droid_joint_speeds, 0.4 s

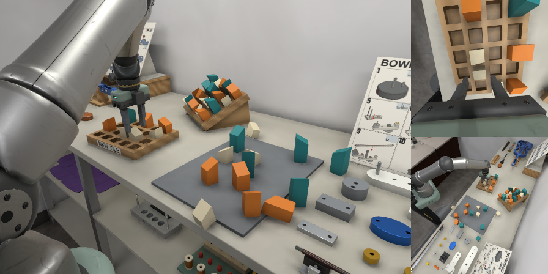R joints 45 55 40 77 -37 62 -30, 619 -236 76, 0 0 -100, 50 -87 0, 50. Torso joints 544. Base. Camera -256 -128 406, 85 -34 -41, -38 -92 -4

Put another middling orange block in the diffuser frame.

[0.37, -0.39, 0.01, 0.57, 0.13, -0.20, 0.20, 0.67, 0.002, 0.000, 0.000, 0.000]
